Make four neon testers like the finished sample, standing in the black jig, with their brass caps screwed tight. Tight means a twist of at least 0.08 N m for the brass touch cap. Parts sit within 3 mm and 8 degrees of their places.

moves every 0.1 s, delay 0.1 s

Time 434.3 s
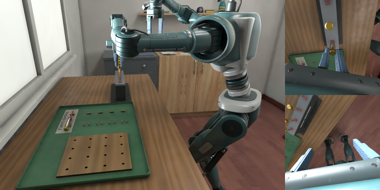C522 R515530553500600500555500584110e566507599 L468566508500600500598500479017e485527437

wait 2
L500500500499522500500
L500500500499544500500
L500500500500552500500
L500500500500552500500
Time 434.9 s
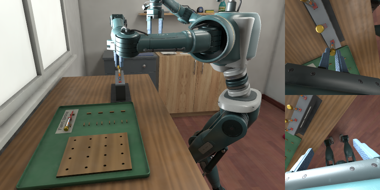C522 R515531553500600500555500584110e566507599 L468566508499600499574500432017e485527437

L500500500500553500500
L500500500500553500500
L500500500500553500500
L499500500500552500500
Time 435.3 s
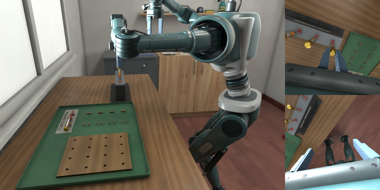C522 R515530553500600500555500584110e566507599 L468566509499600500503500400017e485527437

L499500500500552500500
L500500500500553500500
L500500500500553500500e500497499
L500501500500553500500
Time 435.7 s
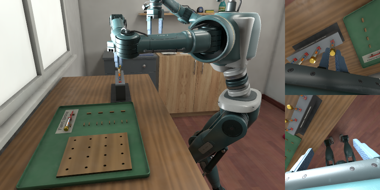C522 R515530553500600500555500584110e566507599 L468566509499600501430500429017e485527437

L500501500500552500500
L500501500500552500500
L500501500500554500500
L500501500500554500500
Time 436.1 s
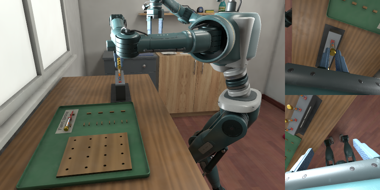C522 R515530553500600500555500584110e566507599 L468567509500600501400500501017e485527437

L500501500500552501500
L500501500500552501500
L500501500499552500500
L500500500499553500500
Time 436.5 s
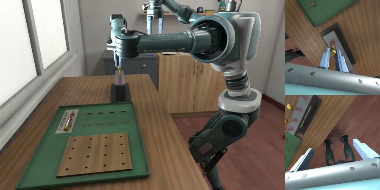C522 R515530553500600500555500584110e566507599 L468567509501600501431500572017e485527438

L500500500500553500500
L500500500500553500500e500497499
L500500500500552500500
L500500499500553500500
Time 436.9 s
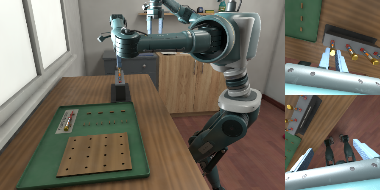C522 R515530553500600500555500584110e566507599 L468567509501600500503500600017e485527437

L499501499500553500500
L499501500500552500500
L500500500499553500500
L500500500499549500500
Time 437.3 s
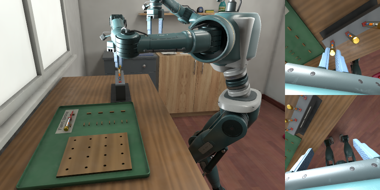C522 R515530553500600500555500584110e566507599 L468567508501600500574500567017e485527437

L500500499500531500500
L500500499500511500500
hold
hold
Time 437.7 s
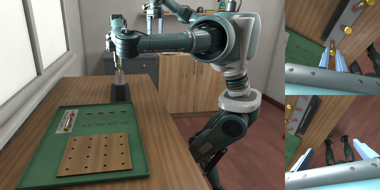C522 R515530553500600500555500584110e566507599 L468567508501600499590500544016e485527437

L500500500500500500515
L500500500500500500510
hold
hold
L500500500500497500500
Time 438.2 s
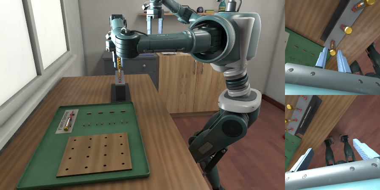C522 R515530553500600500555500584110e566507599 L468567508501600499590500544026e485527437

L500500500500478500500
L500501501500457500500
L500501501500448500500e499497501
L500500501500447500500
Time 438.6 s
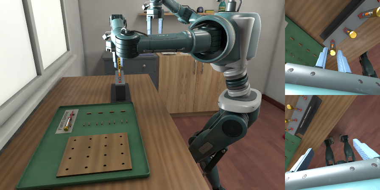C522 R515531553500600500555500584110e566507599 L468567508501600500563500578026e485527437

L500499500500447500500
L500499500500446500500
L500500499500447500500
L499500499500447500500
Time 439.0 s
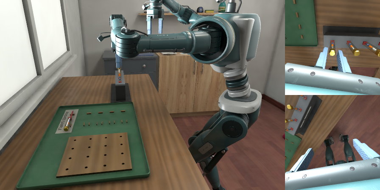C522 R515530553500600500555500584110e566507599 L468567509501600500486500599026e485527437

L500500500500447500500
L500500500500447500500
L500500500500446500500
L500500500500446500500
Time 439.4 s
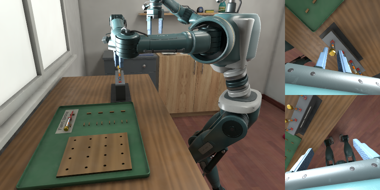C522 R515530553500600500555500584110e566507599 L468567509500600501419500558026e485528437

L500500500500447500500e500496499
L500500500500446500500
L500500500500447500500
L500500501500447500500
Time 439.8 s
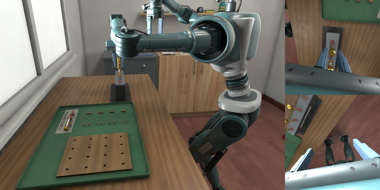C522 R515530553500600500555500584110e566507599 L468567509500600501402500481026e485527437

L500500501500446500500
L500500500500447500500
L500500499500447500500
L500500500500447500500
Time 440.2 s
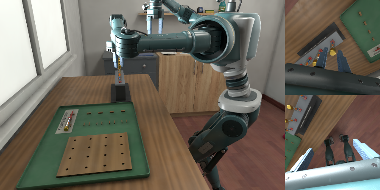C522 R515531553500600500555500584110e566507599 L468567509499600501446500416026e485527437

L500500500500446500500
L500500500500446500500
L500500500500447500500
L500501500500446500500e499496501
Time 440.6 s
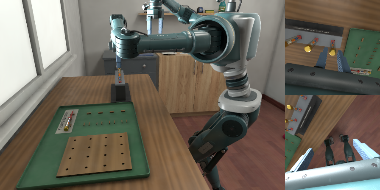C522 R515530553500600500555500584110e566507599 L468567509499600500524500403026e485528437

L500501500500446500500
L499499500500447500500
L500499500500447499500
L500500500500450499500
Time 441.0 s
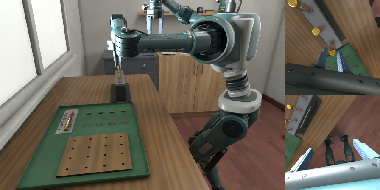C522 R515530553500600500555500584110e566507599 L468567509499600499587500451026e485527437

L500500500500469500500
L500500500500489500500
hold
L500500500500500500484
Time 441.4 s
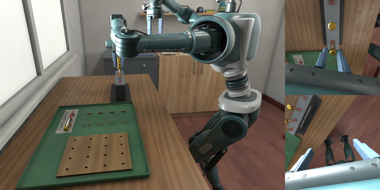C522 R515530553500600500555500584110e566507599 L468567508500600499599500487026e485527437

hold
hold
hold
L500500500500504500500
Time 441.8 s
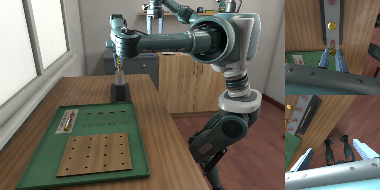C522 R515530553500600500555500584110e566507599 L468567508500600499599500487017e485527437

L500500500500523500493
L500501500500543500500
L500501500500551500500
L500500500500553500500
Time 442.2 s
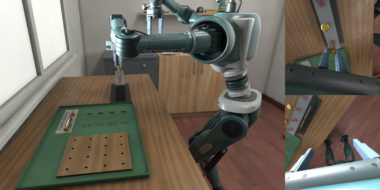C522 R515530553500600500555500584110e566507599 L468567509500600500584500446016e485527437

L500500500499554500500
L500500500500553501500
L500500500500553500500e500496499
L500500499500554500500
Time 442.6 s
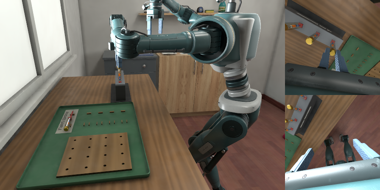C522 R515530553500600500555500584110e566507599 L468567509499600500519500402016e485527437

L500500499500554500500
L500501499500553501500
L500501500500553501500
L500501500500554500500
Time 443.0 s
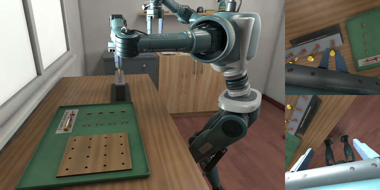C522 R515531553500600500555500584110e566507599 L468567509499600501442500419016e485527437

L499501500499553500500
L500501500499554500500
L500501500500554500500
L500501500500554500500
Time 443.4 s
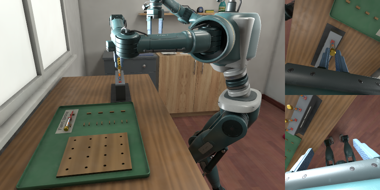C522 R515530553500600500555500584110e566507599 L468567509500600501401500487016e485527437

L500501500500554500500
L499501500500554500500
L500501500500553500500e500497499
L500501500500553500500
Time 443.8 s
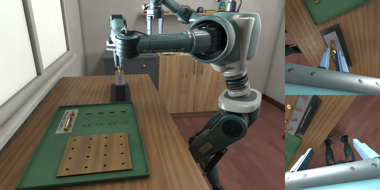C522 R515530553500600500555500584110e566507599 L468567509501600501422500563016e485527437

L500501500500554500500
L500501500500554500500
L500501500500554500500
L500501500500554500500
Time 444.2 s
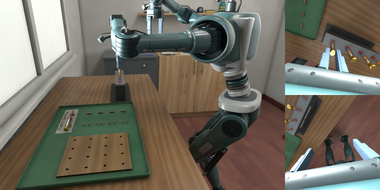C522 R515530553500600500555500584110e566507599 L468567509501600500492500600016e485527438

L500500500500554500500
L499500500500554500500
L499500500500553500500
L499500500500550500500
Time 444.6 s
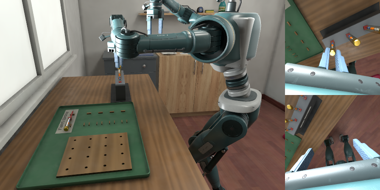C522 R515530553500600500555500584110e566507599 L468567508501600499568500574016e485528438

L500500500500531501500
hold
hold
L499500499500500500500
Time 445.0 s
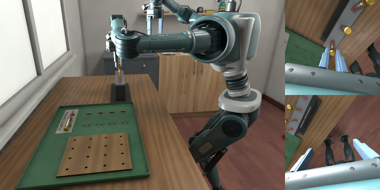C522 R515530553500600500555500584110e566507599 L468567508500600499590500544016e485528438

hold
hold
L500500500500500500515
L500500500500500500510
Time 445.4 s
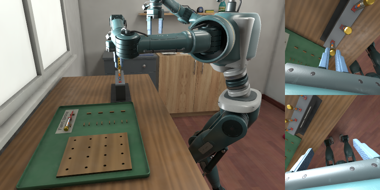C522 R515530553500600500555500584110e566507599 L468567508501600500590499544017e485528437

hold
hold
L500500500500496501500
L500500500500477500500e500497499
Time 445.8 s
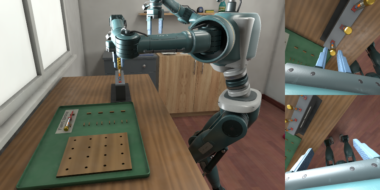C522 R515530553500600500555500584110e566507599 L468567508501600500590499544026e485528437

L500500500500457500500
L500500500500448500500
L500500500500447500500
L500500500500447500500
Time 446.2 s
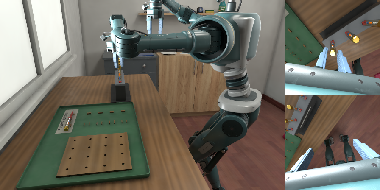C522 R515530553500600500555500584110e566507599 L468567508501600500546500589026e485527437

L500501500500447500500
L500501500500447500500
L500500500500446500500
L500500500500446500500e500497499
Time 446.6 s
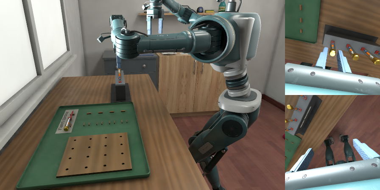C522 R515530553500600500555500584110e566507599 L468567509500600500467500595026e485528437

L500500501500446500500
L500500500500446500500
L500500500501447500500
L500500500500447500500
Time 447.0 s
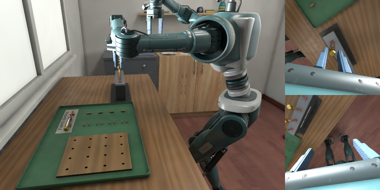C522 R515530553500600500555500584110e566507599 L468567509500600501408500540026e485527437

L500500500500447500500
L500500500500446500500
L500500500500447500500
L500500500500446500500e500497499
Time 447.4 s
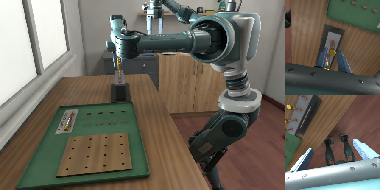C522 R515530553500600500555500584110e566507599 L468567509500600501408500462026e485528437

L500500500500446500500
L500500500500447500500
L500500500500446500500
L500500500500446500500
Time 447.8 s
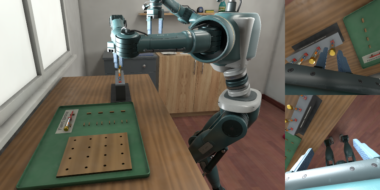C522 R515530553500600500555500584110e566507599 L468567509499600500465500406026e485527437

L500500500500447500500
L500500500500446500500
L500500500500446500500
L500500500500447500500
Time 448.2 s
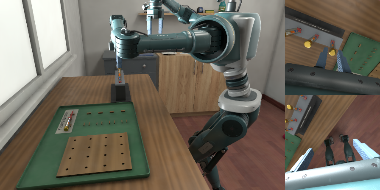C522 R515530553500600500555500584110e566507599 L468567509499600500544500410026e485528437

L500500500500447500500e500497499
L500500500500447500500
L500499499500450500500
L500500500500468500500
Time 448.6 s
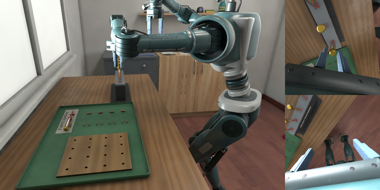C522 R515530553500600500555500584110e566507599 L468567508500600499595500470026e485527437

L500500500
hold
L500500500500500500484
hold
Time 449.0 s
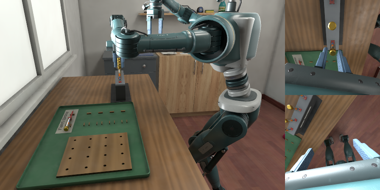C522 R515530553500600500555500584110e566507599 L468567508500600499599500488026e485527437

hold
hold
L500500500500504500500
L500500500500523500493
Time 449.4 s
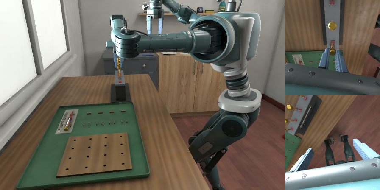C522 R515530553500600500555500584110e566507599 L468567508500600499599500487017e485527437

L500500500500543500500
L500500500500552500500
L500500500500553500500
L500500500499553500500
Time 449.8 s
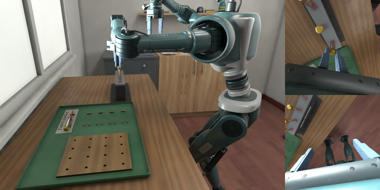C522 R515530553500600500555500584110e566507599 L468567509499600500572500431017e485528437

L500501499499554500500
L501500499500554500500
L501500499500554500500
L500500500500554500500e500497499
